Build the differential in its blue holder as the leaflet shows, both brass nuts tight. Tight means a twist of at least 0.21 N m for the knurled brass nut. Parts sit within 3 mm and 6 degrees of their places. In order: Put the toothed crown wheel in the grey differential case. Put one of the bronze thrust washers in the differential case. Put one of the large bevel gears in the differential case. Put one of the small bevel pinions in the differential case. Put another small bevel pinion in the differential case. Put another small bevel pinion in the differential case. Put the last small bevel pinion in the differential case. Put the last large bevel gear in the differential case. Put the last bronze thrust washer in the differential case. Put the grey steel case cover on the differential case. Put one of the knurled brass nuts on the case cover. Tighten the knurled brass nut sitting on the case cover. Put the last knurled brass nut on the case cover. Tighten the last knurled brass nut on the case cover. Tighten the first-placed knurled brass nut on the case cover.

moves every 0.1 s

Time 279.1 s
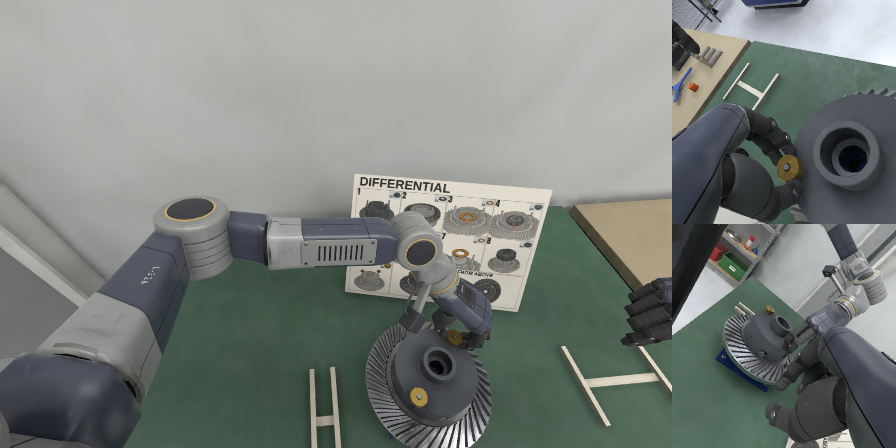C548 R618621298466594496407466485005t515532624i516561625m507543574r490541566l479539560e629571239 L554640307502600500409502541020t515467623i524431626m506432626r490460565l479461558e453583316

L491500503500544500500t504469486i497520493m499519491l501500497e528503496
L493500504500545501500t504473488i497522493r500500497l501500498e539498494
L495500505500545501500t504475488m500521490r500500497l501499498e549494491
L496500506501545501500l500500498e556489487
L496500506501536501500m501521491r500500497l500500498e549488485
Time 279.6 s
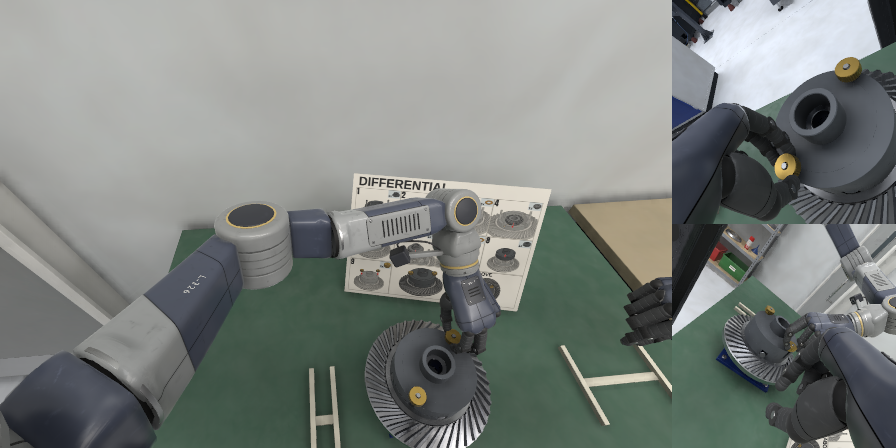C548 R618620298466594497407466485005t515532624i516561625m507543574r490541566l479539560e629571240 L554640309502600498468502595018t515464622i523430626m504432625r490460560l479460555e474581313

L495499505501518501500
L494500505501505501500r500499497l500499498
hold
hold
L498499499t502486495i499513497m500512496
